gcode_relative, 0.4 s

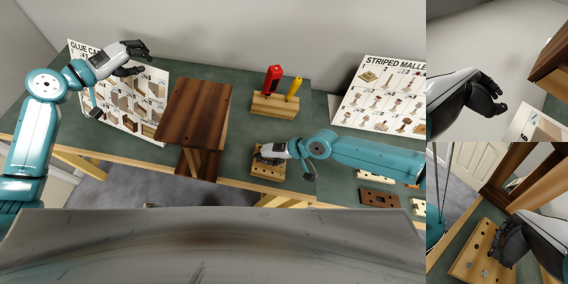R 350 -194 837, -1 0 -100, 37 93 -1, 0, tips 17 37 106, 19 53 107, 7 45 63. L 532 194 1125, 63 -42 -65, -32 62 -72, 21, tips 15 -29 124, 21 -64 126, 4 -65 125. Base. Head 0 62. Camera 95 0 1480, 47 0 -88, 0 -100 0

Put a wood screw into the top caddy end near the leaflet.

T1 G91 G1 X0.4 Y0.4 Z9.8
T1 M100 (thumb) 0.6 -2.0 0.4
T1 M100 (middle) 0.0 -1.1 3.0
T2 G91 G1 X0.0 Y0.0 Z0.0 A0.0 B0.0 C0.0 S21.2
